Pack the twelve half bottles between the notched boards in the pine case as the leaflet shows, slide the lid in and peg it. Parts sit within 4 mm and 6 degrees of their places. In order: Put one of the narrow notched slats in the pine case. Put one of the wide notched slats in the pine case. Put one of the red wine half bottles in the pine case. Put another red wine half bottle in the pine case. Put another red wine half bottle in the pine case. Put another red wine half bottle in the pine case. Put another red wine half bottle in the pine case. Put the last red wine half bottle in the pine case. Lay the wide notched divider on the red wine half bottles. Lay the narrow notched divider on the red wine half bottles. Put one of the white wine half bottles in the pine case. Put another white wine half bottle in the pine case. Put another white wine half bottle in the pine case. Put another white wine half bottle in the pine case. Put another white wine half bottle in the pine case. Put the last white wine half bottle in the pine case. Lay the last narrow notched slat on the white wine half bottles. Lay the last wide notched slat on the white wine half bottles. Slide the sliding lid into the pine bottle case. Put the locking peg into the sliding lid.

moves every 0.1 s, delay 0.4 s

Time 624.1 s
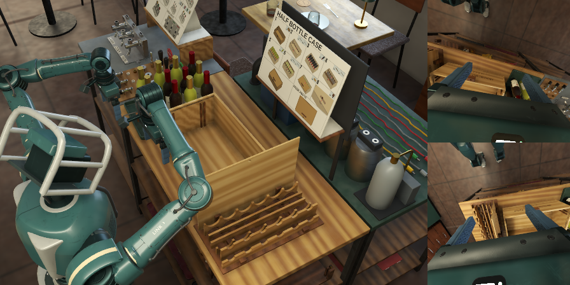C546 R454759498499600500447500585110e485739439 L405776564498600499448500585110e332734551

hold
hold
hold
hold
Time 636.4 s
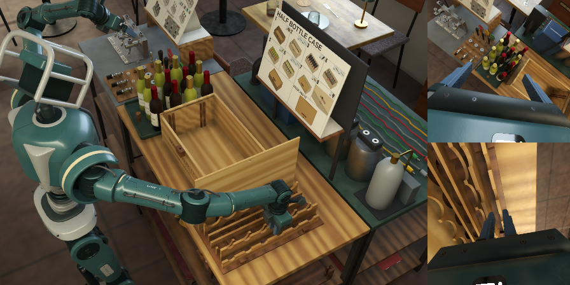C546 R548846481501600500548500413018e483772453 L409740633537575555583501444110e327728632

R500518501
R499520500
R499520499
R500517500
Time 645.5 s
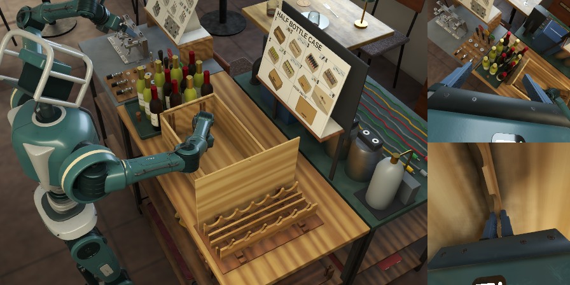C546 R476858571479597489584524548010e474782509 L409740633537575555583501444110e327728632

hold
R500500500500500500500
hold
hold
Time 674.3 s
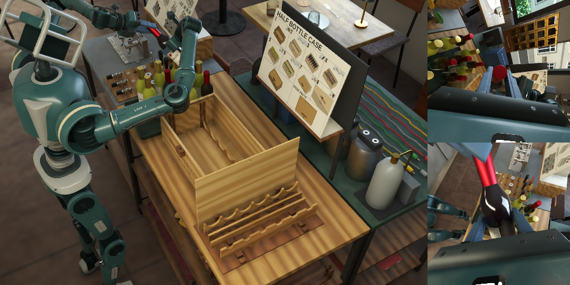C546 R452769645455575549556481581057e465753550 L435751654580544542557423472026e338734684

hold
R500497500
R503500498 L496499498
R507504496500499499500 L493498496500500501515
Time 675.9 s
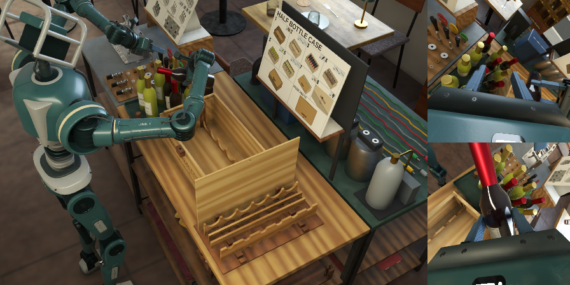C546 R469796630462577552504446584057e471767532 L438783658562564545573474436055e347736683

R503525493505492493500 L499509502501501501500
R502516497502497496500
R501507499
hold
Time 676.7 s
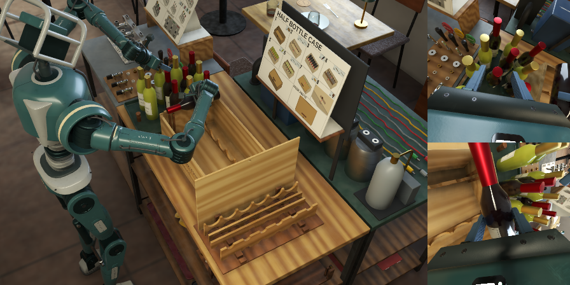C546 R475819622467577555462436567057e469781519 L442803662552569550568501427055e359741681

hold
R500497499
R500496499
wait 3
R500504499 L500501500
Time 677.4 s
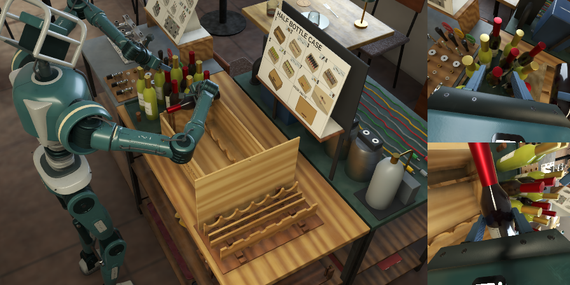C546 R475818622467577555462436567057e469781519 L442803662552569550569501427055e359741681

R500513499 L500503500
R501528499 L501505501
R501540500 L501505501
R500550499 L501507501
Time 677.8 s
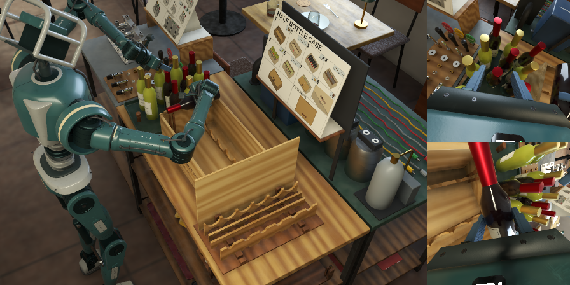C546 R475818622467576555462436566057e469781519 L442803662552569550569501427055e359741681

R499553498e494519502 L502509501
R499548498 L503512502
R499541499 L503513503
R499531501 L502513503
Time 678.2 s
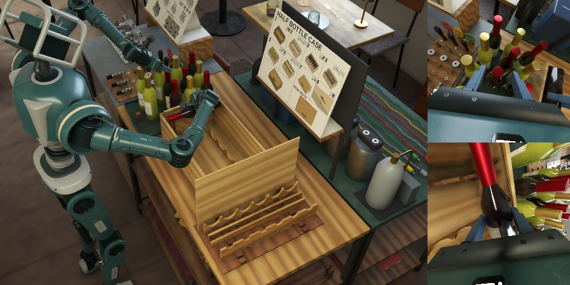C546 R476833622467576555462435566057e468786519 L442805663552569550569501427055e359742681

R499522501 L501512503
R499512501 L501510502
R500506500 L501507501
R500502500 L501505501
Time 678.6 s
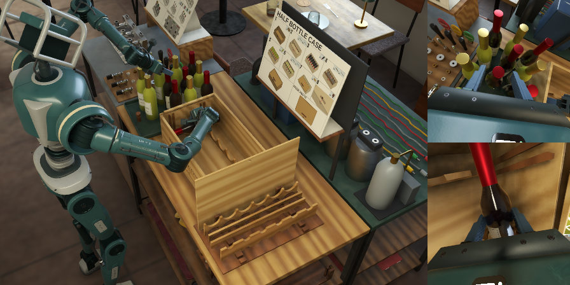C546 R475854621467576555462435566057e465795521 L444811664552569550569501427055e361745681

R500500500501499500514 L501505501500500500461
R500499499500499500507
hold
hold
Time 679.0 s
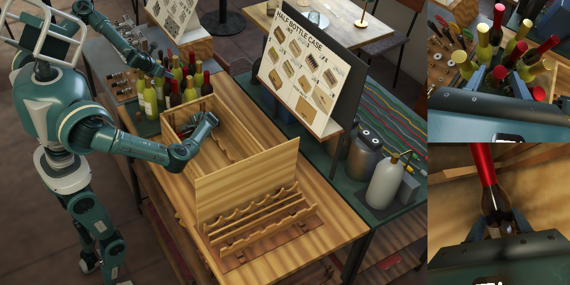C546 R475860622467576556462435566057e463798523 L444815665552569550569501427055e362748681

hold
hold
hold
R501497498 L500495500
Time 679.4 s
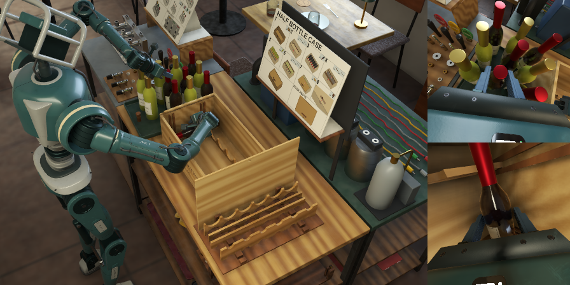C546 R475859622467576555462435566064e463798523 L445816665552569550569501427027e362749681

R503491495 L500489501
R505480492 L501475501e495484499
R506469490 L501462500
R504455491 L500449499
R502445494 L499443500
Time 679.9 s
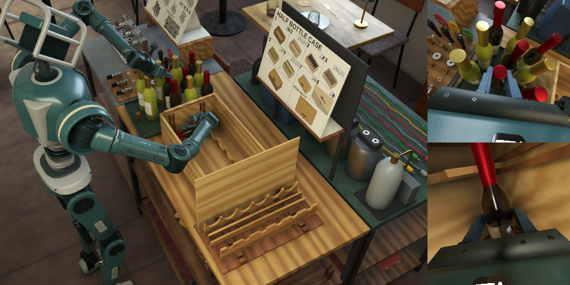C546 R475859621467576555462436566064e464798523 L444816665552569550569501427026e362749681

R500437497 L500437500500499498500
R498436500499501501518 L498437500500498497500e487473493
R495434505497505505500 L493438501499496494500e482475495
R490436510494510509500 L486443503498494491500e477481499
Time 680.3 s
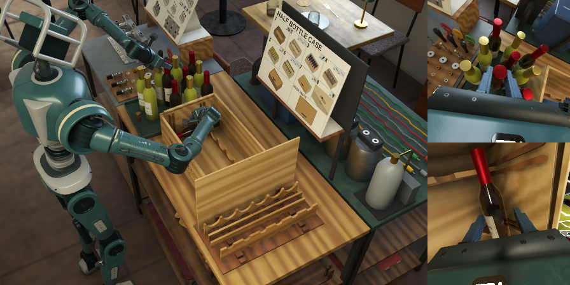C546 R477846618467576555462435566064e466792518 L444802665551570550569501427026e359741680

R485438517491515513500 L482447503496491487500e473486502
R483439521488520517500 L481451501494490483500e472491503
R482439523486523519500 L485460497491491480500e474496504
R482439524485523520500 L491470493489492478500e479500505
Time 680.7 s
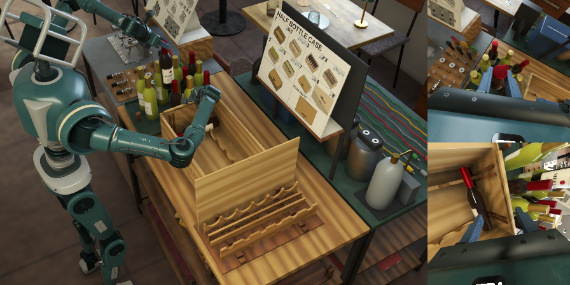C546 R477818618467577555466436569075e469781516 L443775665552569550571498430026e352730678

R480439524485524520500 L496480487487493477500
R480441523486523520500 L500489483486493477500
R483447520488521518500 L502496480484494478500
R487457517490517514500 L502499480483495480500
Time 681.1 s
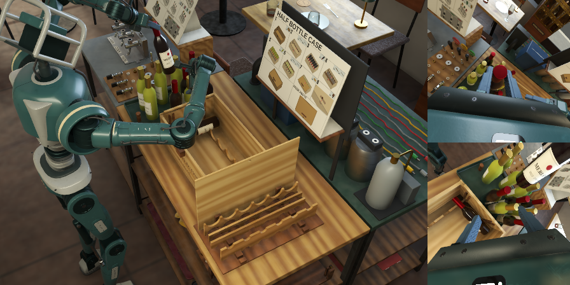C546 R469788627463578551508448585082e471763531 L435754665562560550576470443026e339726680

R491471512494511509500 L501501483485496484500
R495485507497506505500 L500501488489498489500
R498494502 L500500493494499494500
hold
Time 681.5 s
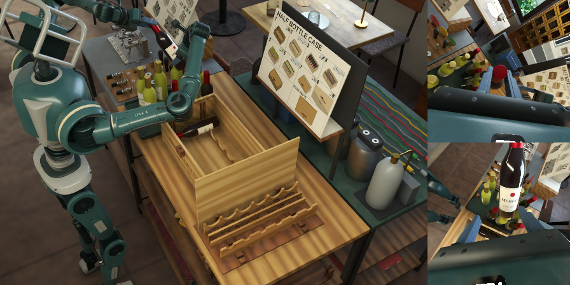C546 R461764636457577548547473584082e467749544 L435750658576548545565435460026e337730683

hold
R500500500
R500501500
R499503501
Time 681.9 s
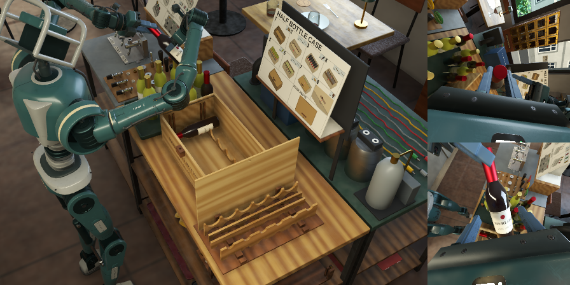C546 R459758638456576548556481581082e465747547 L436751654580544541557423471026e337732684

R497506503500500501500
R494512507500500502500
R491518511501500502500e501508504
R489520513e500508503
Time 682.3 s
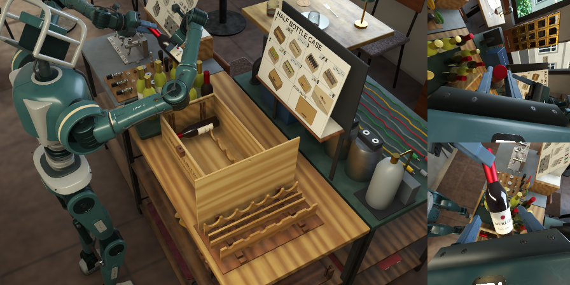C546 R459758639456576548555480581082e465747547 L436751654579544542558423472026e338731683

R489518511
R491513508
R494507505500500500465
R497503502
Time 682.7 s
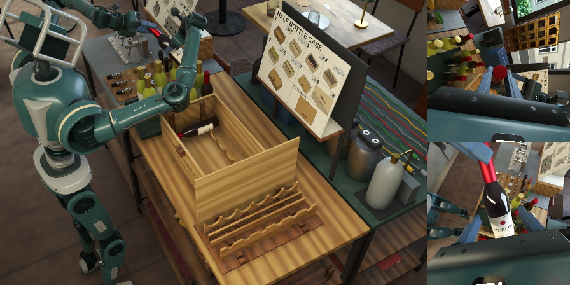C546 R456764642454574549556481581082e465750548 L436751654579544542558423472026e338731683

hold
R500500500
hold
hold
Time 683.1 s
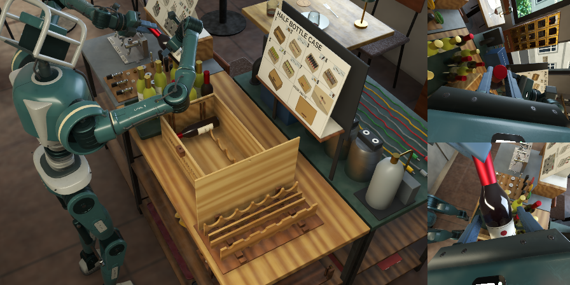C546 R453769646454574549556481581073e465752550 L436751654579544542558423472026e338731683

L500499499499500498515
L500499499499500498514
hold
L499501500
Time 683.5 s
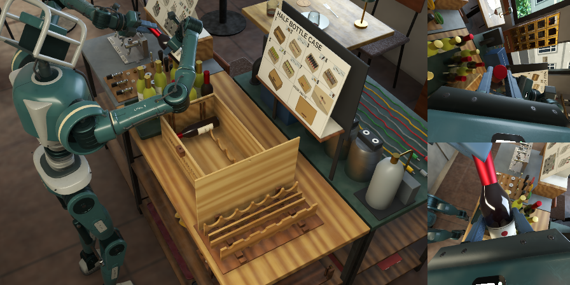C546 R453769646454574549555481581057e465752550 L436751654579544542558423472026e338731683

R500497499 L498500500
R503500498 L496499498
R507504496 L493497495500501500515
R514511489502497497500 L490500492503503502500e494494498
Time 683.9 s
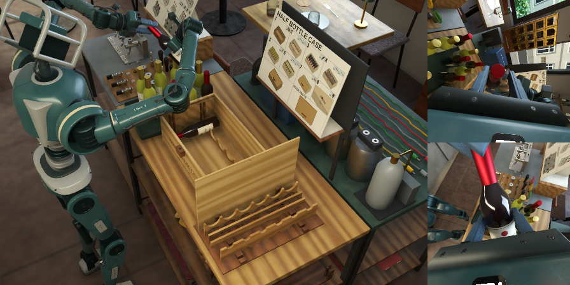C546 R453770646454574549556482581057e465753550 L436751654580543542556422472041e338732684

R519518482503493494500 L490506490506505506500
R523525475506488489500 L498519488510509511500
R525530470508483485500 L508534488515513516500
R526532466509480483500 L518546490518516519500
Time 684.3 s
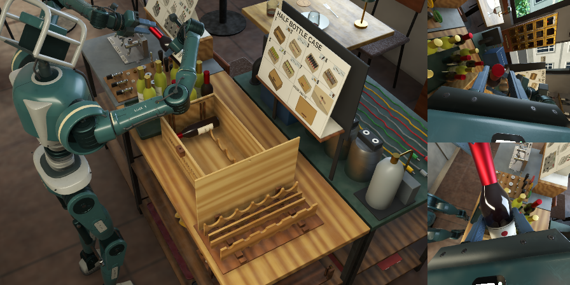C546 R456773644455575549554480582057e466754548 L433751652580543541556423470050e336731683

R525532463509479482500 L524553492519517521500
R524533462509479482500 L526559492519518521500e538505491
R523534462509479482500 L525560493519518521500
R523535464509478481500 L522559495518517519500
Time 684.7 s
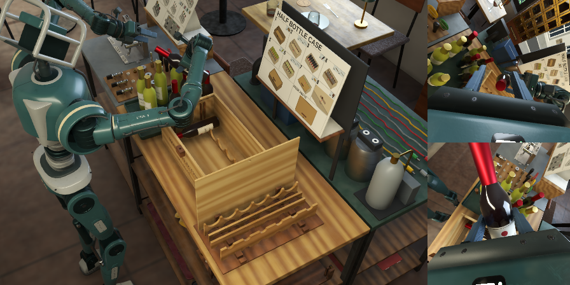C546 R467786632459578547527461588057e470762536 L436764648577552536563445445055e342731682

R521534467509479482500 L518554496516515516500
R517533474508482485500 L512542498511510512500
R513530481506487488500 L507528499506506507500
R507524488503492492500 L503514500503503503500
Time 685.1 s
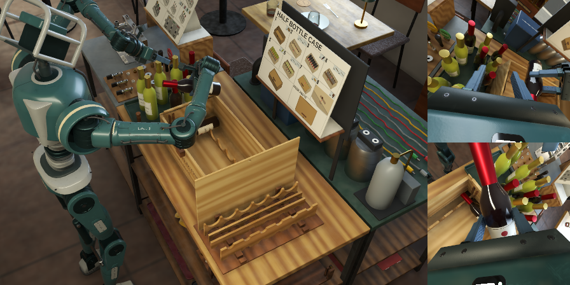C546 R476800618465582546491448585057e471768524 L446786645569564534558480421055e355733679

R502517494502496496500 L500505500
R500508498
hold
R500497500
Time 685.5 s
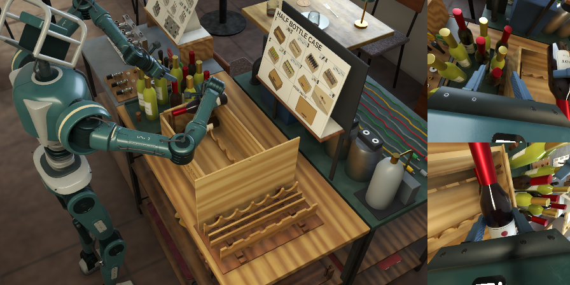C546 R483814608471584547461445574057e470775513 L451803644563569535548501412055e366738675

hold
hold
hold
R499505500 L500500500
R499514500 L500502500
